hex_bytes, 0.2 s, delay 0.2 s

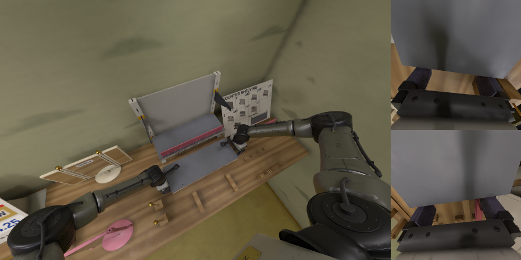R 249 775 352, -5 100 -2, -45 0 89, 94. L -173 778 139, 5 100 2, 45 0 -89, 94. Head -35 58. Camera 839, 0 85 53, 100 0 0

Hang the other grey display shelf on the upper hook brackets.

8117F76E880080080000080C7FF6E7800800800000800800
